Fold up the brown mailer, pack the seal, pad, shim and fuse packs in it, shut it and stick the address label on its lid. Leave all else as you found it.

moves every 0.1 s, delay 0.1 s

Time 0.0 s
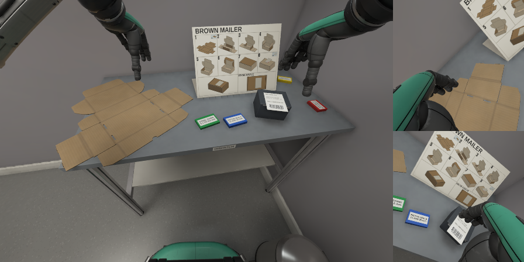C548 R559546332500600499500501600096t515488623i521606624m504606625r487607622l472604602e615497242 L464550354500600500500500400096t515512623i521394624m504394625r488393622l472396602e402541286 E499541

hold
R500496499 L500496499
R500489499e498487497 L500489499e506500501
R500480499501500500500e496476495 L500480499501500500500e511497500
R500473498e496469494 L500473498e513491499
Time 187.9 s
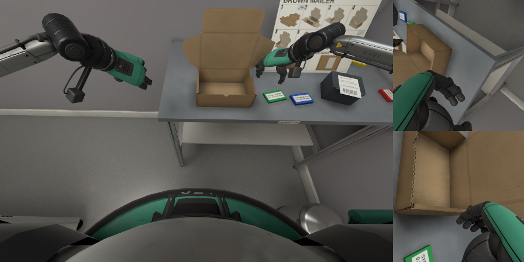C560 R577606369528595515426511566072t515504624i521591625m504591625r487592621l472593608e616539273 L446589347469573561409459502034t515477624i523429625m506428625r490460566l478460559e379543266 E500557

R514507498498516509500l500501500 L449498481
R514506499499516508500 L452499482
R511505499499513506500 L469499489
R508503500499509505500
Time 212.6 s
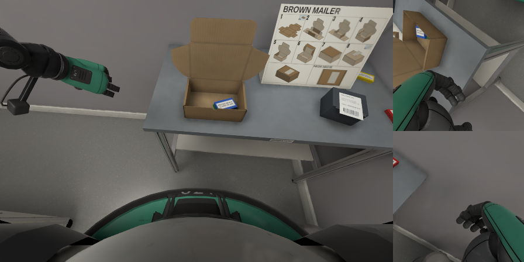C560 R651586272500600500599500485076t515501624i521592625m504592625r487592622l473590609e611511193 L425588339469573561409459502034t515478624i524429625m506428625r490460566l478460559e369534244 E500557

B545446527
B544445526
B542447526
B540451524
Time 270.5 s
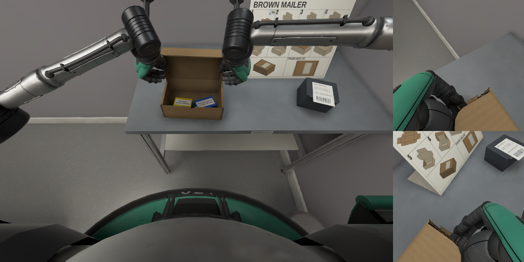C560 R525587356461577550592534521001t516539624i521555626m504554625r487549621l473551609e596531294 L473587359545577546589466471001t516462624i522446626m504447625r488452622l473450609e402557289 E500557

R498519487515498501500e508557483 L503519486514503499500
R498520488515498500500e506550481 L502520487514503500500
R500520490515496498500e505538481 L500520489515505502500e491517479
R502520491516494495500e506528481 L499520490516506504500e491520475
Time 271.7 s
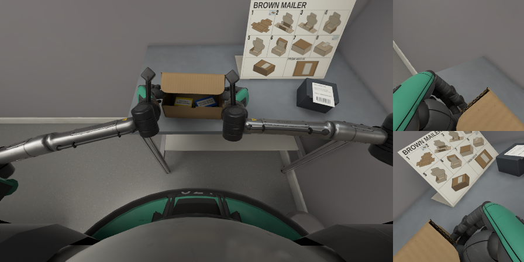C560 R526601346461551577591508541001t516538624i522555626m504553625r487549621l473551609e602565279 L471601349546551572587491451000t516462624i522446626m504447625r488452622l473450609e393570271 E500557

Rt500505498i500497499m500499499 Lt502480492m500502499
Rt500499500i499500500m500501500l500501500
Rt500499500i499501500r500502500l500502500
Rt500498500i500501500m500502500r500503500l500503500
Rt500498500i500502499m500503500r500503500l500503500 L502501500500502500500
Rt500496500i500504499m500505500r500506500l500506500
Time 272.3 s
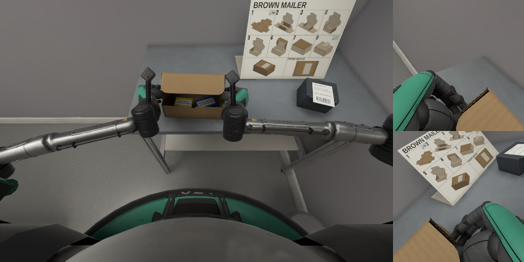C560 R526602346460551576590509542006t516536625i521558626m504555624r487551621l473553609e602565278 L471601349546551572587491451000t515462624i522446626m504447625r488452622l473450609e393570271 E500557

Rt499497500i500504499m500505501r500509500l500509500
Ri500503500r500508500l499508500 L502501499499501500500
Ri500501500l500505500
R501499498
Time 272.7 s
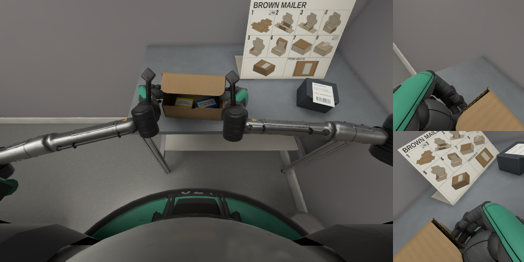C560 R526602346460552576590509542014t515533624i521562625m504560625r487560621l472562609e602565278 L471601349547551572586491450000t516461624i522446626m504447625r488452622l473450609e393570270 E500557

R502496489i500499500e503507491
R504494478e507513483 Li498516494
R510493472e511514475
R515493475t500497500i500502500m500503500r500503500l500503500e515510472
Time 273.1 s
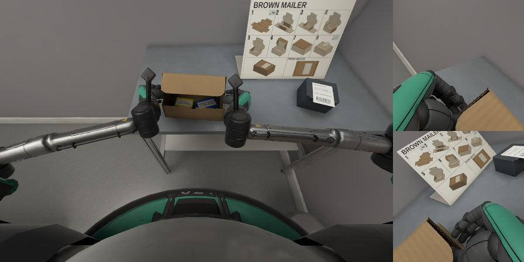C560 R527600340460552575590509542013t515533624i521561625m504561625r487561621l473563609e604567275 L471601349547551572586491450000t516461624i521446626m504447625r488452622l473450609e393570270 E500557

R518492489t500492500i500508500m500509500r500509500l500508500e515503476
R518493504t500487500i500513500m500514500r500513500l500513500
R518493512499498499500t500484500i500516500m500516500r500515500l500513500
R518492514497495497500t500482500i500517500m500517500r500517500l500517500
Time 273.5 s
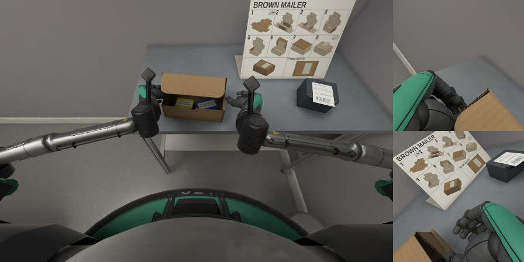C560 R534597337459552575590509542035t515523625i521571625m504572625r487572621l473574610e609569266 L471601349547551572586491450000t515461624i521447626m504447625r488452622l473450609e393570271 E500557

R518490514494491494500t500482500i500517500m500517500r500516500l500517498
R518487513492488492500t500486500i500513500m500513500r500513500l500512497
R515483511491486492500
R510479508490486492500
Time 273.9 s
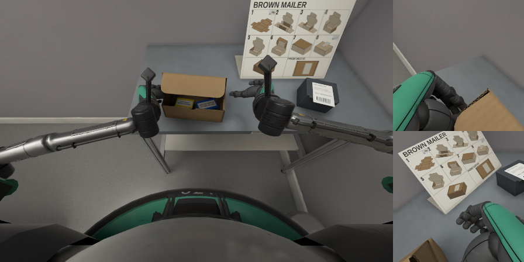C560 R541593342455562564584506554075t515502625i521591625m504592625r487591621l473591609e616559262 L471601349547551572586491450000t515462624i521447626m504447625r488452622l473450609e393570270 E500557

R505476505490486491500
R502475503491486491500
R500475502491486491500
R498476501490486491500
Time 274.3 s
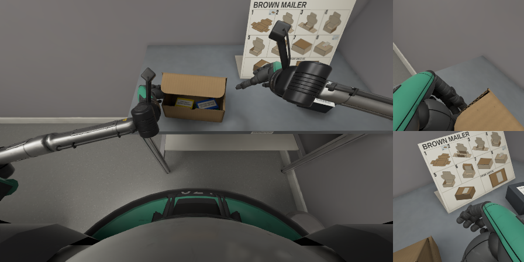C560 R543584343452575545573505569078t515500625i521593625m504593625r487593621l473591609e621549260 L471601349547551572586491450000t515462624i521447626m504447625r488452622l473450609e393570270 E500557

R493478501490486491500
R488480502490486492500e493491518
R483485504490486492500
R479491505490486492500
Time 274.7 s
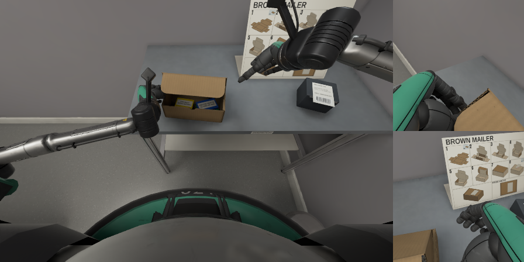C560 R540576343455586524558508581078t515500625i521593625m504593625r487593621l473591609e620545265 L471601349547551572586491450000t515462624i521447626m504447625r488452622l473450609e393570270 E500557

R477497505491486491500
R476499506491486491500
R476500506491486491500
R475501505490486492500
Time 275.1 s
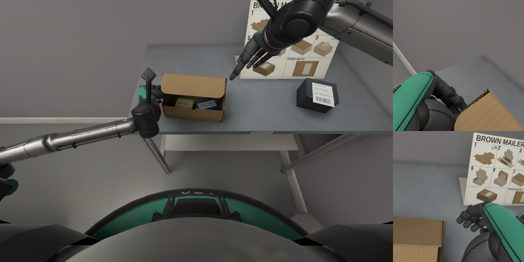C560 R531575344463593503542514590078t515500625i521593625m504593625r487593621l473591609e612545277 L471601349547551572586491450000t515462624i521447626m504447625r488452622l473450609e393570270 E500557

R475501505490486492500
R475501506491486492500
R476501506491486491500
R476501505491487491500
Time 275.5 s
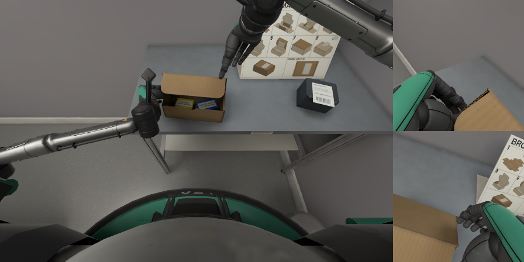C560 R521575346475595483526523594078t515500625i521593625m504593625r487593621l473591609e601544288 L471601349547551572586491450000t515462624i521447626m504447625r488452622l473450609e393570270 E500557

R475501505491487492500
R475502505491487492500e466490520 Li499515493m500501500
R475502504492488493500
R475501504494491494500
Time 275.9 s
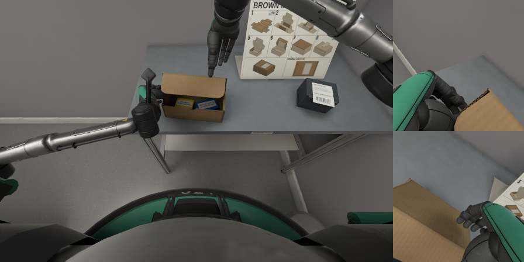C560 R512576347492594466511534593078t515500625i521593625m504593625r487593621l473591609e587541298 L471601349547551572586491450000t516462624i523447626m504447625r488452622l473450609e393570270 E500557

R477504503497495497500
R480507503
R486514502
R493517501 Li495516493
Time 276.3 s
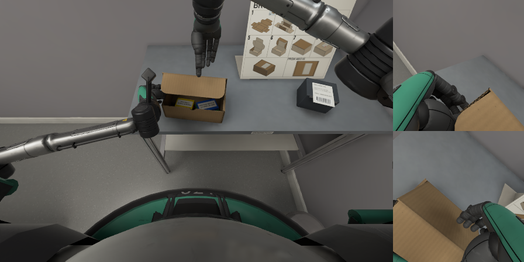C560 R503578349498592462506538592078t515500625i521593625m504593625r487593621l473591609e576540302 L471601349547551572586491450000t517462624i524447626m504447625r488452622l473450609e393570270 E500557

R498513500
hold
Li501514494
hold
R500501499t500501500i500499500m500499500r500499500l499503499
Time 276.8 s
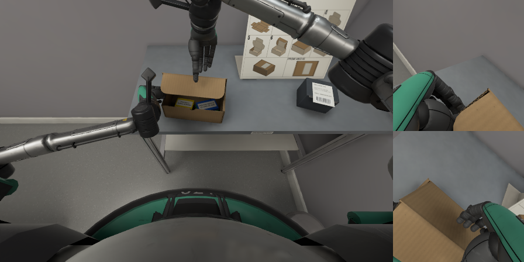C560 R502582349497593462507538592078t515500625i521593625m504593625r487593621l473591609e575542302 L471601349547551572586491450000t516461624i518447626m504447625r488452622l473450609e393570270 E500557

R501504495503502500500t500502500i500498500
R502509490507504500500t500509501i500494501m500497500 Lt500485495i501511496
R502512490509506499500t500501500i500499500m500499500 Lt500495499i500504499m500501500
R502513493508506499500i500502500 L499500498t500501500i499500500m500499500r500499500
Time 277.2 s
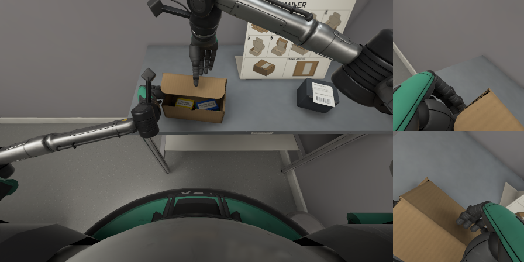C560 R502585346496595468510532594070t515505625i521589626m504591625r487592621l472593608e577544301 L471601349547551572586491450000t516462624i520447626m504447625r488452622l473450609e393570270 E500557

R500509496 L496497489t500501500i499499500m500498500r500498500l500498500e495504489
R500505498501501500500 L492494479t500501500i499498500m500498500r500497500l500497500e491507478
L486492474t500501499i500498499m500497500r500497500l500497500e486502473
L478492476t500504499i500493499m500494500r500493500l499494500
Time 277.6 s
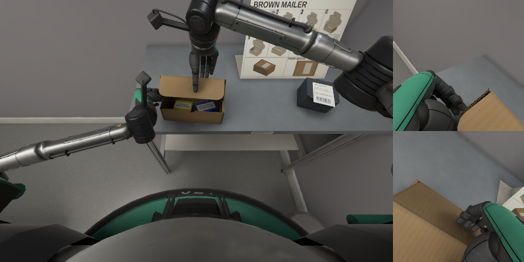C560 R502588345496597474514526595075t515502625i521592626m504592625r487592621l472593608e579545300 L469600343547552571586491450005t516465625i518445626m504445625r488450622l473448609e391571266 E500557

L464495486t499504499i501494500r500492500l500492500
L453497498t499502500i502495500m500496500r500492500l499493500
Rt500502500i500499500m500499500r500496500l500497501 L450490509i502499500r500494500l500493500
Rt500507500i500497500m500498500r500495500l500496501 L455482514
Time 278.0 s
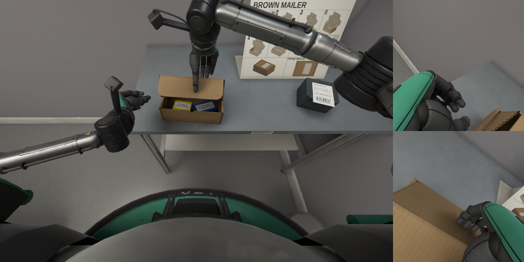C560 R502588345496596474514526595075t515502625i521592626m504592625r487592621l472592608e579545300 L453598339547551572586491450014t515468624i520439625m504439625r488441622l472440609e381562255 E500557

L472485510
Rt500506500i500497500m500496500r500497500l500499500
Ri500497500r500497500l499500499
Rt500501500m500496500r500496500l499501499
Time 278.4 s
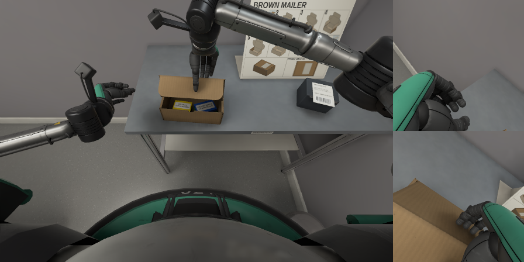C560 R502588346496597474514526595068t515507625i521589626m504591625r487587621l474584610e579545300 L444593342547551572586491450014t515468624i521439625m504439625r488439622l472436609e375550249 E500557

Rl499501499
R499501498501500500500i500499500m500498500r500499500l500498500 L500499500
R496504495507498499500i500501500m500499500r500501500l500502500
R493507492514496498500i501500500r500503500l499508498e506499498
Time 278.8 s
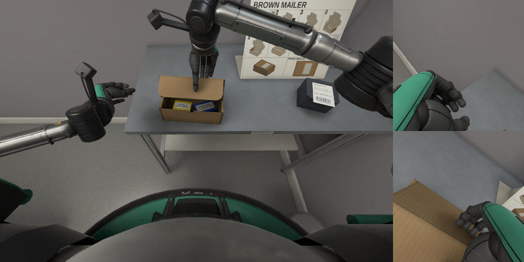C560 R502588345496597476514525596067t515507625i521587625m504590625r487584621l474579612e579545300 L444593343547551572586491450014t515468624i521439625m504439625r488439622l472436609e375550249 E500557

R494508492516496498500t500504500i500497500m500499500r500499500l499506498
R497507494515498498500t501507500i500495500m500498500l499503498
R499509495514500499500l499501499
R500509496514500499500t501506500i500495500m500497500r500498500l499501498
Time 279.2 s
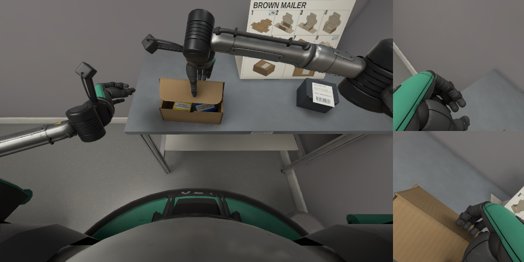C560 R501591344500600497510503599063t515510625i521587625m504588625r487584621l474582611e581546300 L444593343547551572586491450014t515468624i521439625m504439625r488439622l472436609e375550249 E500557

R499508497515500499500t501505500i500494500m500497500r500497500l499501498
R499508498515500499500t501505500i500494500m500497500r500497500l499499498
R499509498514500499500t501505500i500494500m500497500r500497500l500499499
R500509498514500499500t502506500m500497500r500497500l500498500
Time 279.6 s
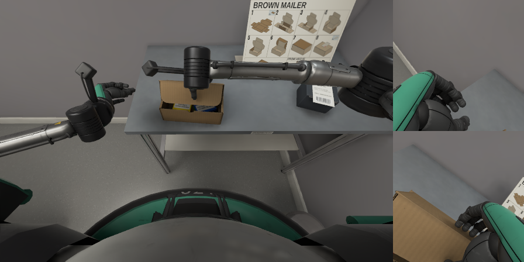C560 R500594343502598518510482598055t514513624i521582625m504585625r487581621l472582609e582548299 L444593343547551572586491450014t515468624i521439625m504439625r488439622l472436609e375550249 E500557

R500507499511500499500i500496500m500497500r500497500l500498500
R500504500508500499500t501506499i500496499m500497499r500497500l500497500
R499503501506500499500t501506499i500495499m500497499r500497500l500497500e498500501
R499504501505500500500i500495500m500497500r500497500l500497500
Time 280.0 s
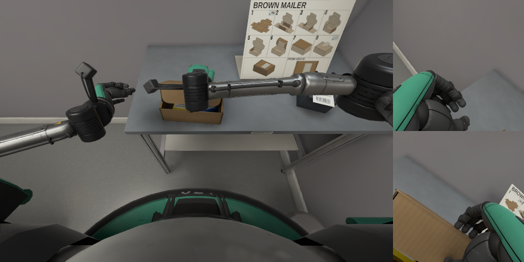C560 R501596343503595532509468594049t515517624i521579625m504581625r487578621l473579609e582550298 L444593343547551572586491450014t515468624i521439625m504439625r488439622l472436609e375550249 E500557

R500503501505501500500t501505500r500499500
R500504500505501500500t502505500i500495500m500498500r500499500l500498500
R500504501506500499500t502506500m500498500r500499500
R500504501505500499500i500495500m500498500l500498500
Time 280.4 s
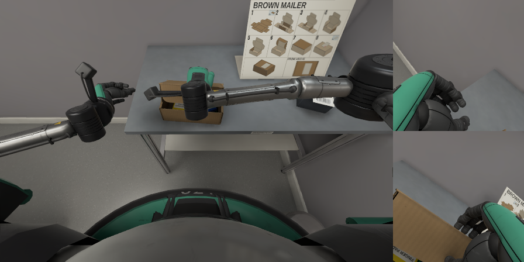C560 R500596344504592539510461591045t515518624i521577625m504579625r487576622l472576609e581550299 L444593343547551572586491450014t515468624i521439625m504439625r488439622l472436609e375550250 E500557

R500503501503500500500t502506500m500498500r500499500
Ri500495500m500497500l500498500
hold
Rt502506499i499494499r500499500l500498500
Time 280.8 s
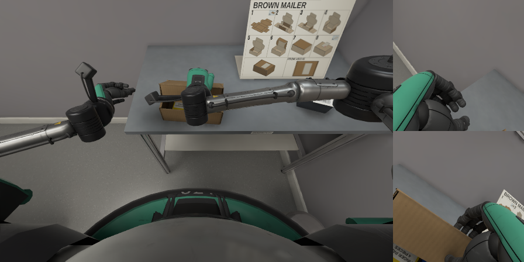C560 R500597344504590543509457590042t515520625i521576626m504577625r487576622l472574609e581551299 L444593343547551572586491450014t515468624i521439625m504439625r488439622l472436609e375550250 E500557

R500503500
R500506498504500499500
R499510496508500499500
R499512495510501499500e493506501
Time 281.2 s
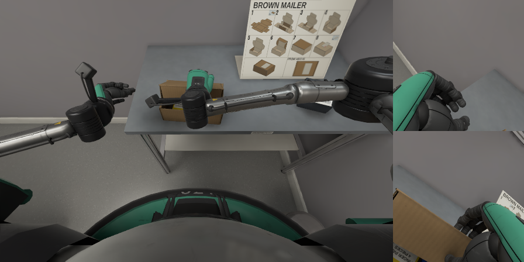C560 R500598343505588546509453588041t515520624i521575625m504576625r487575622l472572609e581552298 L444593343547551572586491450014t515468624i521439625m504439625r488439622l472436609e375550249 E500557

R500513495510501499500
R500513496510500499500
R500512495507500499500t501504500i500497500
R499508492498501500500t500501500i500499500m500499500
